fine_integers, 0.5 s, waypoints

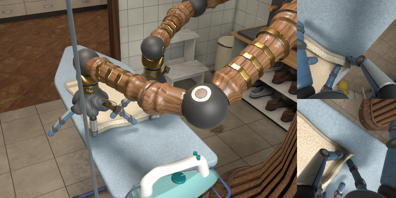R 549 255 899, 3 -4 -100, -52 85 -5, 20, tips 0 -27 179, 146 0 157, 0 13 180, -146 0 157. L 709 418 898, 3 -5 -100, -53 85 -5, 32, tips 0 9 179, 146 0 157, 0 -43 179, -146 0 157. Camera 243 1227 1629, 26 -80 -54, -95 -31 1
54882,25451,89887,-8476,30065,-770,2001,0,-2705,17915,14567,2,15744,-27,1256,17959,-14569,-1,15742,70939,41815,89840,-8584,30078,-816,3216,0,903,17923,14569,-1,15740,23,-4273,17906,-14615,-1,15710

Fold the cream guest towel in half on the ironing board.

54843,25473,89784,-8478,30089,-759,411,0,-2095,17642,14420,2,15891,-38,-383,17502,-14420,0,15890,70914,41825,89659,-8595,30104,-763,0,0,-1337,16702,13979,-1,16236,29,-1416,16710,-14011,-1,16264
